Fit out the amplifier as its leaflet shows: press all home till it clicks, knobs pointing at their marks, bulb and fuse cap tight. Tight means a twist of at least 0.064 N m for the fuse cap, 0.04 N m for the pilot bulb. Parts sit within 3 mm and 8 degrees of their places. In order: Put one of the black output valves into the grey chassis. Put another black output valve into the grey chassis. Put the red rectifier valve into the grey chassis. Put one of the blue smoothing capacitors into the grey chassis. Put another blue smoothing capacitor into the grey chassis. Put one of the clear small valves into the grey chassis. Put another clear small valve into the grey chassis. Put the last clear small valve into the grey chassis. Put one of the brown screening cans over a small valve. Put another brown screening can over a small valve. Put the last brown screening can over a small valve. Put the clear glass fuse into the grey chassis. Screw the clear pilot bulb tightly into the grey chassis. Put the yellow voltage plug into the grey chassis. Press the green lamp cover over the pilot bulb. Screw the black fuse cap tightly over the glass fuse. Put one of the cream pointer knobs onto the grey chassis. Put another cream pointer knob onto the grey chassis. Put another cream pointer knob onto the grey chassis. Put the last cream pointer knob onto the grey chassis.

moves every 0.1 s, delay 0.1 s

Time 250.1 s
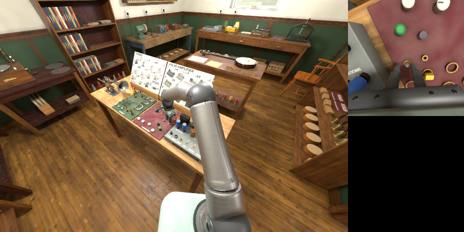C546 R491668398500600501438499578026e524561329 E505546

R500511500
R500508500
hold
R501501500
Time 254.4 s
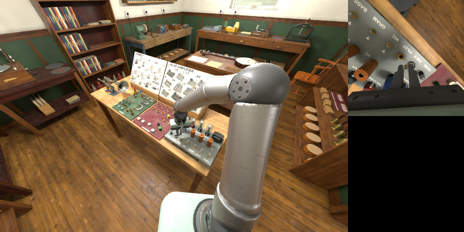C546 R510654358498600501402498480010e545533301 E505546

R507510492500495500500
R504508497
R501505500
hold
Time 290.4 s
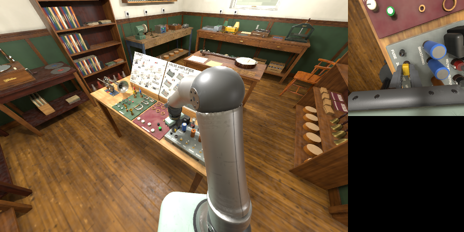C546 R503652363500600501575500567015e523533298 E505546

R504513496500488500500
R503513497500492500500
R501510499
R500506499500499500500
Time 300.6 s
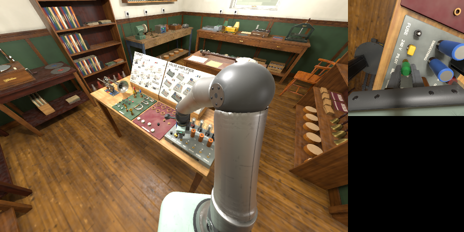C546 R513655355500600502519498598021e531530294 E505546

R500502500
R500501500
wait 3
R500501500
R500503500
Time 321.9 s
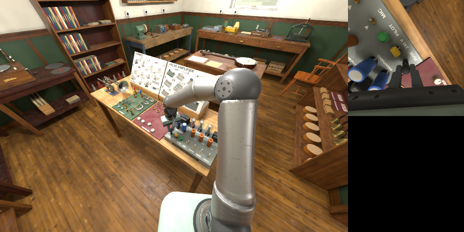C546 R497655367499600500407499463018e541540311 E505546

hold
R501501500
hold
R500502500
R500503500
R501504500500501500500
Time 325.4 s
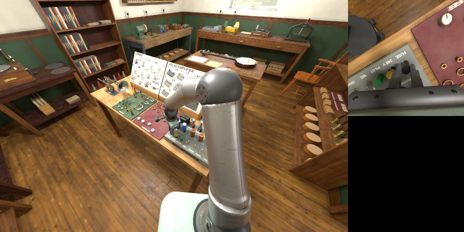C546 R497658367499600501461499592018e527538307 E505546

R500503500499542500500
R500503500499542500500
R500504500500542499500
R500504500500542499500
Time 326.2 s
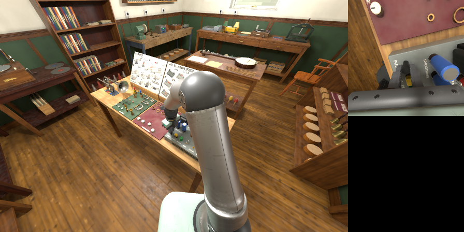C546 R497658367501600500577499564018e516538303 E505546

R500503501500542500500
R500503501500542500500
R500503501500542500500
R500503501500542500500
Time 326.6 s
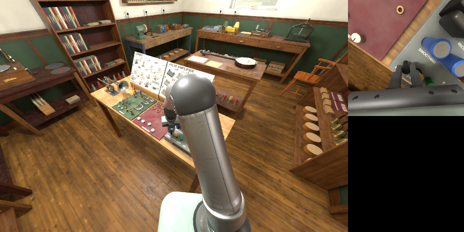C546 R497658367500600500600500506018e511539301 E505546

R500503501500542500500
R500503501500543500500
R501503501500543500500e483505496
R501503501500542500500
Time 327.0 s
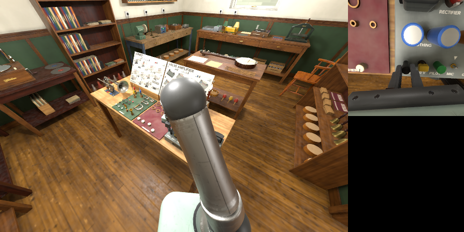C546 R497658367500600499583499445018e506540299 E505546

R501503501500542500500
R501503501500542500500
R501503500500542499500
R501503500500542499500
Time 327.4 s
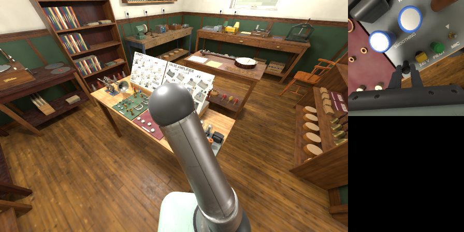C546 R497659367499600499534499406018e500542297 E505546

R501503500500542500500
R501502500500542500500
R501502500500542499500
R501502500500543499500e481511495
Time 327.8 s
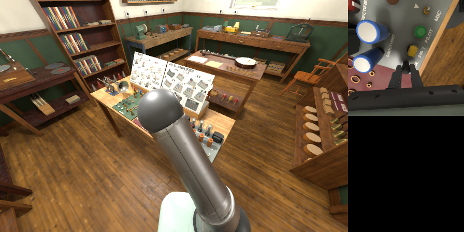C546 R497659367499600499471499404018e494544295 E505546

R501502500500543500500e481512495
R501503500500542500500
R501503500500542500500
R501503500500542499500
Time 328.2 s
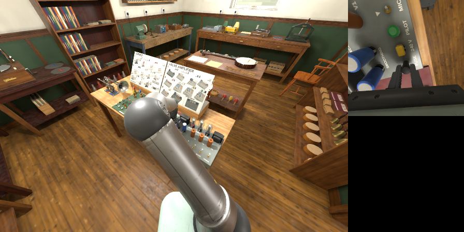C546 R497659367499600500420499441018e487548293 E505546

R500503500499541499500
R500502500500533500500
R500502500500524500500
R500502500500513500500
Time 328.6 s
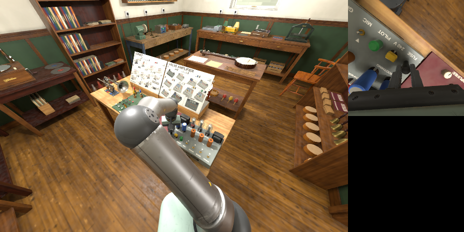C546 R497659367499600500400499494018e481553291 E505546

R500502500500504500497
hold
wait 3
R500501500500500500507
R500500500500498500500
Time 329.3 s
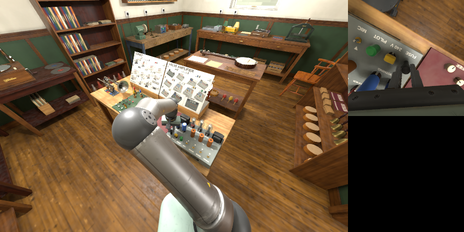C546 R497659367499600500400499506018e480553291 E505546

R500500500500489500500
R500500500500478500500
R500500500500464500500
R500499500500453500500
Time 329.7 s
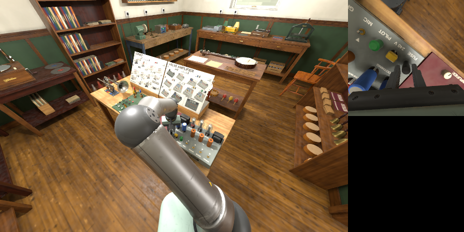C546 R497659367499600500402499481025e482552291 E505546

R500500500500449500500e515489504
R500500500500449500500
R500500500500449500500
R500500500500448500500
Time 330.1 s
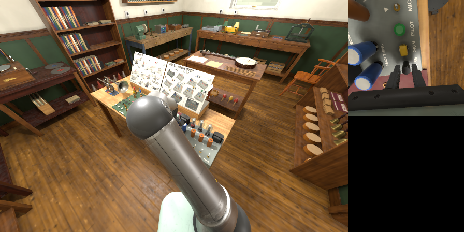C546 R498659367499600499443499418025e489547294 E505546

R499500500500448500500
R500500500500448500500
R501500500500449500500
R500500500500449500500
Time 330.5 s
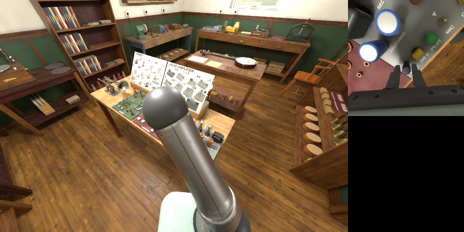C546 R497659367500600499520499402025e497543296 E505546

R499499500500448500500
R500499500500448500500
R500500500500449500500e514497505
R500501500500449500500e513498505
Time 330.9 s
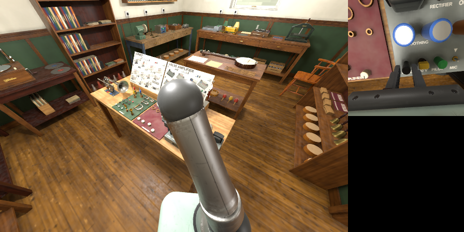C546 R497658367501600500584499446025e505540299 E505546

R500500500500448500500e514497506
R501500500500448500500
R500501500500449500500
R500501499500449500500
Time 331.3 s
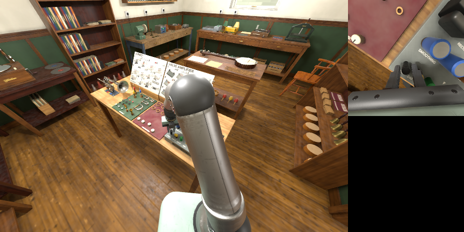C546 R497659367501600500598499522025e511539301 E505546

R500499499500449500500
R500499500500449500500
R500500501500448500500
R500500501500448500500
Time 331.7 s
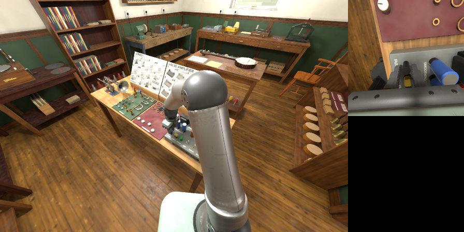C546 R497659367500600501553499585025e519538304 E505546

R500500500500449500500
R500500500500449500500e511501504
R500500500500448500500
R500500500500448500500
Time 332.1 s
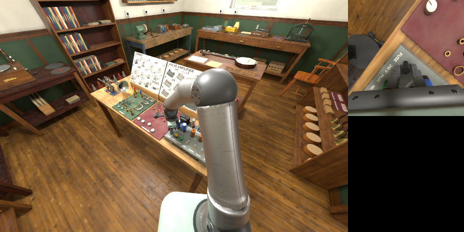C546 R497659367500600501476499597025e525538306 E505546

R501500500500449500500
R500501500500449500500
R500501500500448500500
R500500500500448500500
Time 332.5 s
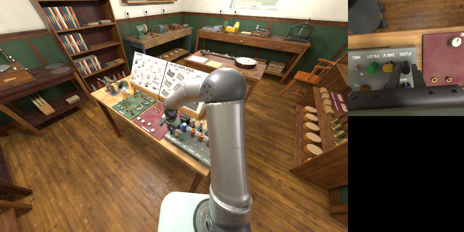C546 R497659367500600500414499551025e531539309 E505546

R500500500500449500500
R500500500500451500500
R500500500500460501500e510502503
R500500499500471501500e506501502
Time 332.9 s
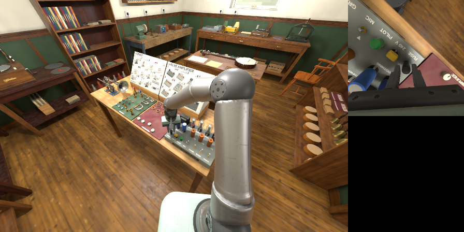C546 R497659367499600500403499477025e538541312 E505546

R500500499500484500500e504501501
Re502500501
hold
hold
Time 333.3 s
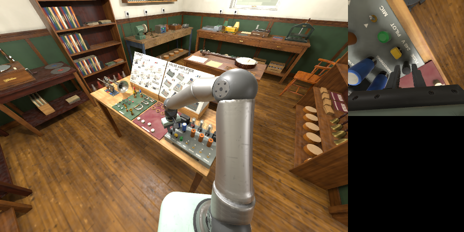C546 R497659366499600500409499458025e540541312 E505546

R499500500500500500496
hold
R499500500500500500496
hold
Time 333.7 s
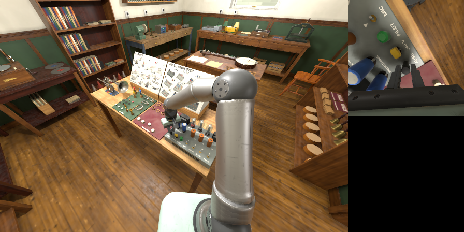C546 R497659366499600500409499458019e540541313 E505546

R499500500500500500496
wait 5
R500501500
R500501500500502500500
R500502500500509500500
R500502500500519500500
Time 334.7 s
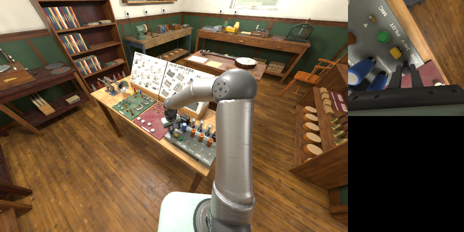C546 R497659366499600500409499459018e540541313 E505546

R500502500500530500500
R500502500500539500500
R500502500500543500500
R500502500500543500500
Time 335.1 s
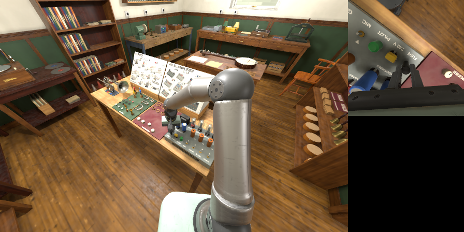C546 R497659367499600500400499500018e536540311 E505546

R500502500500543500500
R500502500500543500500
R500502500500543500500
R500502500500543500500
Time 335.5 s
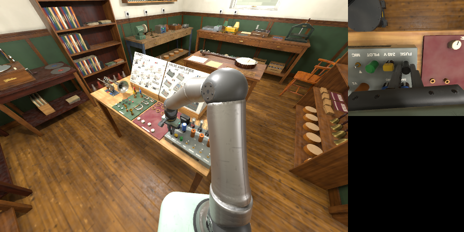C546 R497659367499600501421499561018e531539309 E505546

R500502500500543500500
R500502500500543500500
R500502500499544500500e485500495
R500502500499544500500
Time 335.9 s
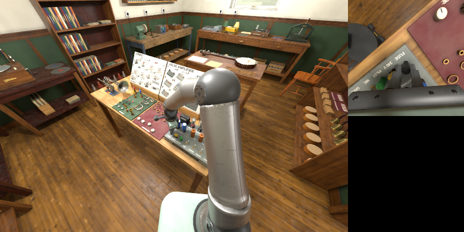C546 R497659367500600501474499597018e526538307 E505546

R500502500500543500500
R500502500500543500500
R500502500500543500500
R500502500500543500500
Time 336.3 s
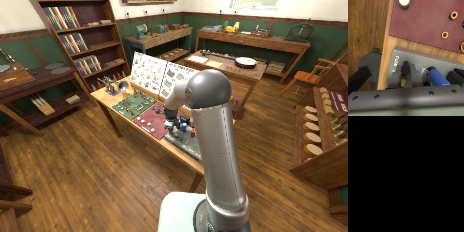C546 R497659367500600501538499592018e520538304 E505546

R500502500500543500500
R500502500499543500500
R500501500500544500500
R500501500500544500500
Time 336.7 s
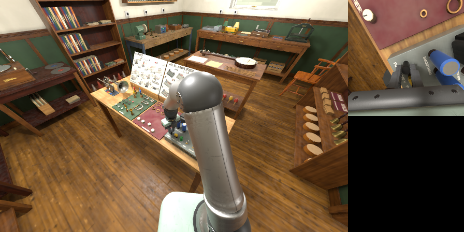C546 R497659367500600500587500550018e515538303 E505546

R500501500500543500500e484503496
R500501500500543500500e484504495
R500501500500543500500e486504496
R500501500500542500500e487504496
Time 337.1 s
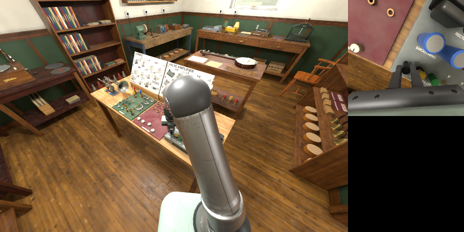C546 R497659367501600500599499486018e509539300 E505546

R500501500500542500500e486504496
R500501500500543500500
R500501500500543500500
R500501500500542500500
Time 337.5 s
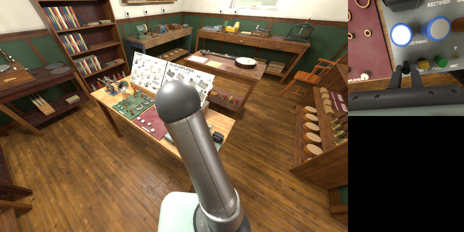C546 R497659367500600499570499429018e503541298 E505546

R500501500500542500500
R500501500500541500500
R500501500500533500500
R500501501500524500500
